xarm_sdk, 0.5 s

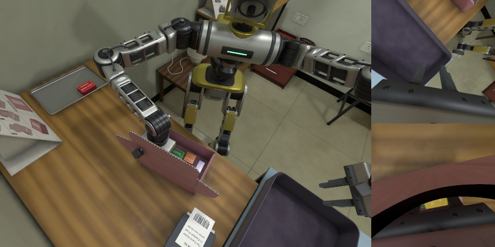R 452 -224 849, -1 0 -100, -37 -93 0, 54. L 564 267 1025, -11 -21 -97, -99 -1 11, 35. Base. Camera 750 -150 1500, -58 1 -82, -14 98 11
right.set_servo_cartesian([452.1, -224.3, 848.6, 179.8, 0.3, -21.6])
right.set_gripper_position(418)
left.set_servo_cartesian([563.5, 266.7, 1024.8, 173.5, -12.1, -87.9])
left.set_gripper_position(269)
base.move(0.0, 0.0, 0.0)

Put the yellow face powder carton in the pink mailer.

right.set_servo_cartesian([452.5, -224.6, 800.5, 179.9, 0.2, -21.6])
right.set_gripper_position(357)
left.set_servo_cartesian([563.3, 266.9, 1025.0, 173.5, -12.1, -87.9])
